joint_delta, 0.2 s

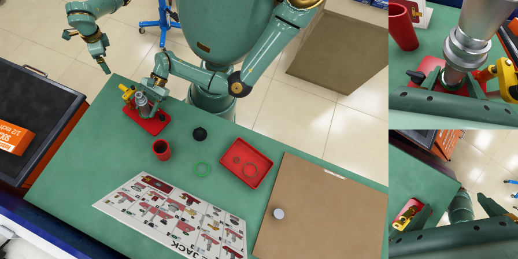R joints 22 35 -14 113 149 164 -10, 390 -310 132, 0 0 -100, -60 -80 0, 110. L joints 39 -1 -84 82 15 -102 -61, 448 -69 52, 79 3 -61, 4 -100 0, 59. Torso joints 458. Base. Camera 660 321 853, -30 -21 -93, -58 81 1

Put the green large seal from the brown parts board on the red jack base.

R501500500498500500500500 L500501497494498510501493 B500500500
